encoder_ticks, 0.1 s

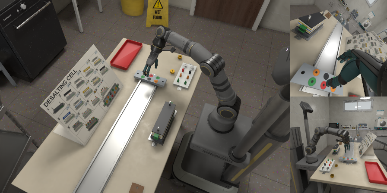R joints 0 26 -27 74 48 90 -101, 504 -44 115, -1 0 -100, 30 95 0, 66, tips 12 0 104, 18 79 106, 4 78 105. Torso joints 386. Base. Camera 189 754 1033, 24 -54 -80, -92 -40 0
2052,2345,1742,2885,2592,3069,899,66,12,0,104,18,79,106,4,78,105,386,0,0,2048

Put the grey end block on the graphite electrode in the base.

2105,2453,1771,2793,2596,3135,780,66,12,0,104,18,79,105,4,79,105,386,0,0,2048
